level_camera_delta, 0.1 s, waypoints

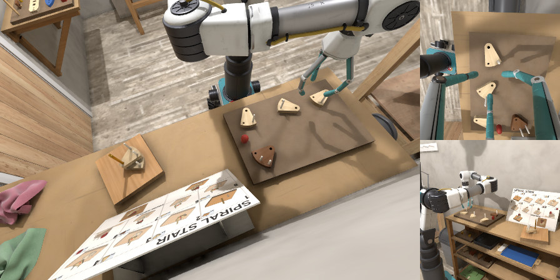R 287 512 414, -1 100 0, -14 0 -99, 65, tips 0 -39 199, 34 19 199, -34 20 200. Base. Camera 621, -9 90 43, 100 10 0

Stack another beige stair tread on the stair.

R548506515500476499501t500500500i500500500m500500500 B500500500
